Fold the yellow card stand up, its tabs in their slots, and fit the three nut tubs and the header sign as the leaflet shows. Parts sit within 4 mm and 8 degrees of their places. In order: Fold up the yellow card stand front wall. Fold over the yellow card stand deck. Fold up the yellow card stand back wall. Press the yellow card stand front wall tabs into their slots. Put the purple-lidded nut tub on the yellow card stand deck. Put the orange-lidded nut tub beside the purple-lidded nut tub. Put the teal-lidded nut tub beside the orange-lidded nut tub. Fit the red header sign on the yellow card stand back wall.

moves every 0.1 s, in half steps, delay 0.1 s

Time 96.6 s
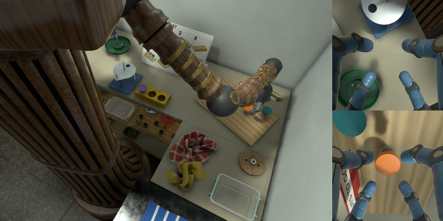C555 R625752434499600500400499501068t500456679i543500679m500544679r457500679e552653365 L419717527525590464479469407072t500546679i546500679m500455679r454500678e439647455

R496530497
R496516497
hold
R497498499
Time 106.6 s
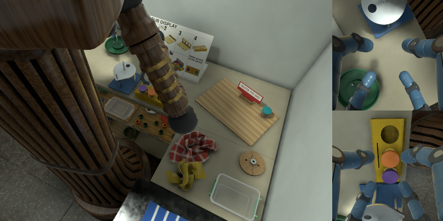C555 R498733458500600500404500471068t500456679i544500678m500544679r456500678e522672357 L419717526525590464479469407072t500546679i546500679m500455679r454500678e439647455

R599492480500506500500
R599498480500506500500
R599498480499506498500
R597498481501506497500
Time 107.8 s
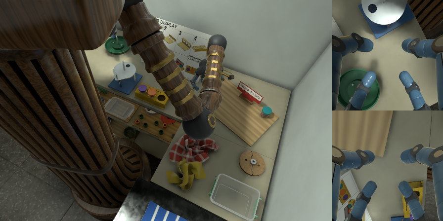C555 R566732446499600499401499484068t500456679i544500678m500544679r456500678e534659347 L419717526525590464479469407072t500546679i546500679m500455679r454500678e439647455

R599498480501506497500
R599498480501506497500e530484513
R597496481501506497500e530484518
R596496479501506497500e534480520
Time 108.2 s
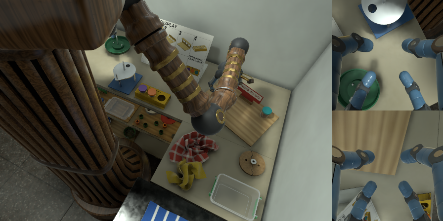C555 R585732442499600500401499489068t500456679i544500678m500544679r456500678e539656349 L419717526525590464479469407072t500546679i546500679m500455679r454500678e439647455

R598498478501506497500e538478523
R599498480501506497500e539476526
R597496481501506497500e541474530
R597496481501506497500e543474533
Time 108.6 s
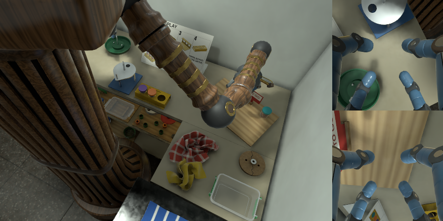C555 R611732437499600500400499494068t500456679i544500678m500544679r456500678e550649355 L419717526525590464479469407072t500546679i546500679m500455679r454500678e439647455

R598498478500506496500e543472538
R599498480500506496500e540476544
R599500480501506497500e532490558
R589512483501506497500e529494566
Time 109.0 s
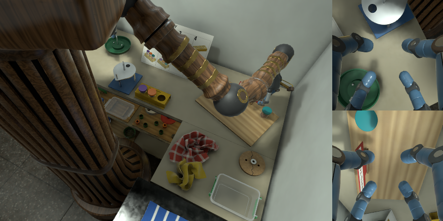C555 R631732433499600500400499498068t500456679i544500678m500544679r456500678e557645361 L419717526525590464479469407072t500546679i546500679m500455679r454500678e439647455

R575522484e530486563
R550530487498504496500
R523530492
R504518495500500496500
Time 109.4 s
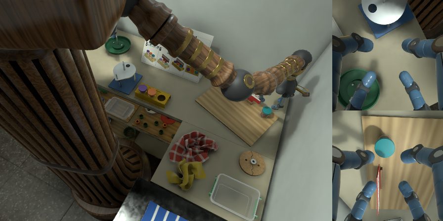C555 R648737430498600500400498501068t500456679i544500678m500544679r456500678e563642374 L419717527525590464479469407072t500546679i546500679m500455679r454500678e439647455

hold
hold
hold
R499518498
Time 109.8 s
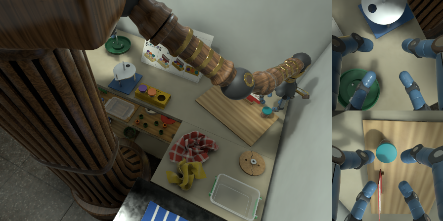C555 R648739430500600500400500501068t500456679i544500678m500544679r456500678e563643375 L419717526525590464479469407072t500546679i546500679m500455679r454500678e439647455

R502536499
R504548498
R504550498
R498548496
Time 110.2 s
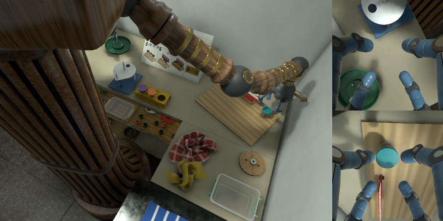C555 R650748430499600500400499501068t500456679i544500678m500544679r456500678e563644382 L419717526525590464479469407072t500546679i546500679m500455679r454500678e439647455

R496540497
R496534497
R498528496
R497516499
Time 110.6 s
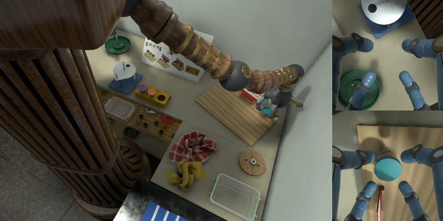C555 R650758430499600500400499501068t500456679i544500678m500544679r456500678e563645388 L419717526525590464479469407072t500546679i546500679m500455679r454500678e439647455

hold
hold
Rt500502500i498500500m500498500r502500500
R496496497t500508500i493500500m500492500r507500500
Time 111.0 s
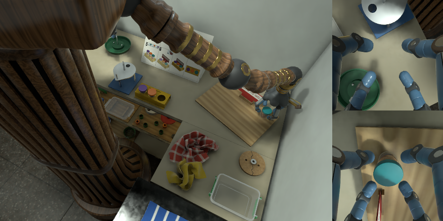C555 R650759430500600500400500501068t500456679i544500678m500544679r456500678e563646389 L419717526525590464479469407072t500546679i546500679m500455679r454500678e439647455

Rt500511500i489500500m500489500r511500500
Rt500512500i489500500m500488500r511500500
Rt500512500i489500500m500488500r511500500
Rt500501499i499500499m500498499r500501500
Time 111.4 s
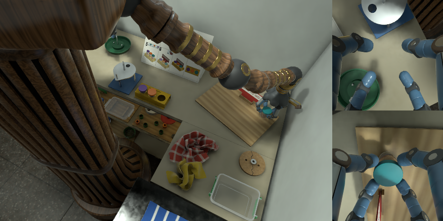C555 R650759430500600500400500501048t500467680i535500679m500535680r466500679e563646388 L419717526525590464479469407072t500546679i546500679m500455679r454500678e439647455

Rt500503497i495500497m500493496r504500497
Rt500506495i490500494m500488493r508500495
Rt500508496i489500495m500487494r510500495
Rm500488495
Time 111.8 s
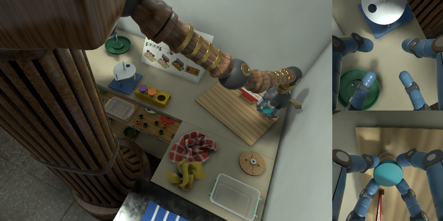C555 R650759430500600500400500501047t500467678i534499678m500534679r467500678e563646389 L419717526525590464479469407072t500546679i546500679m500455679r454500678e439647455

Ri490501496
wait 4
R496494500
hold
hold
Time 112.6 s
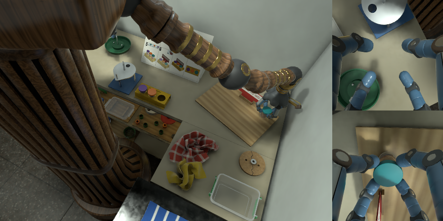C555 R650759430500600500400500501047t500467678i534500678m500534679r467499678e563646388 L419717526525590464479469407072t500546679i546500679m500455679r454500678e439647455

hold
R496478497
R496456497
R494428497
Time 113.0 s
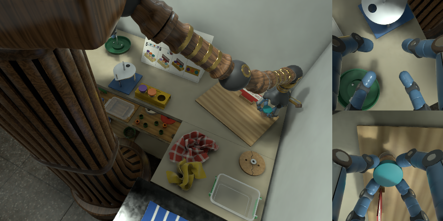C555 R650756430500600500400500501047t500467678i534500678m500534679r467499678e563646387 L419717527525590464479469407072t500546679i546500679m500455679r454500678e439647455

R488410500e501488456
R469406501e494494448
R447416506501496502500m501488495r508501497e485500444
R423440510501494502500e476512447
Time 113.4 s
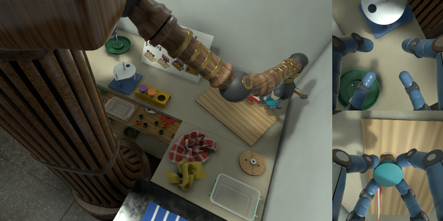C555 R646738430501600500400501501047t500467678i534500678m500534679r467499678e562644373 L419717526525590464479469407072t500546679i546500679m500455679r454500678e439647455

R404468512499494503500e466524455
R394488515499494503500e461530462
R392496516500494504500e458532468
R392500516500492504500e458532473
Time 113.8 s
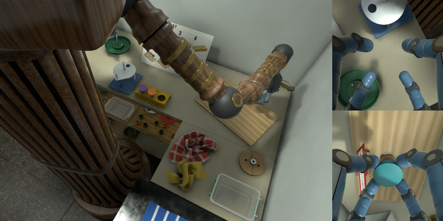C555 R625731434502600500400502496047t500467678i534500678m500534679r467500678e553649360 L419717526525590464479469407072t500546679i546500679m500455679r454500678e439647455

R392500516499492503500e458530477
R392500516499494503500e457530480
R392500516500494504500e459528484
R391500514500492504500e462526484
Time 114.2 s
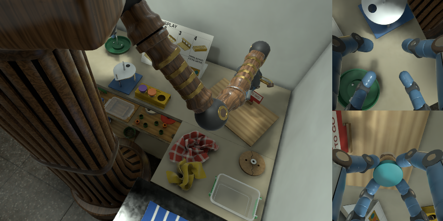C555 R600731438501600500400501491047t500467678i534500678m500534679r467500678e539658352 L419717526525590464479469407072t500546679i546500679m500455679r454500678e439647455

R391500514499492503500e461524487
R392500516499494503500
R392500516499494503500
R392500516499492503500
